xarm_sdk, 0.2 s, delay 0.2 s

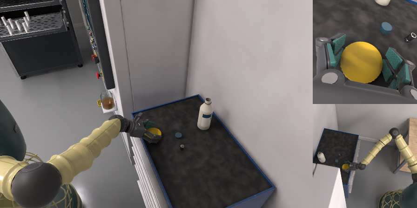R 863 -237 989, 80 -2 -60, -2 -100 0, 87. Camera 621 -946 1888, 25 69 -68, 93 -36 -2
arm.set_servo_cartesian([863.5, -237.3, 989.0, 179.9, -53.2, -1.4])
arm.set_gripper_position(664)

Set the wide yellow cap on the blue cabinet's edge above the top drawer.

arm.set_servo_cartesian([863.6, -237.7, 986.5, 180.2, -53.1, -1.6])
arm.set_gripper_position(847)
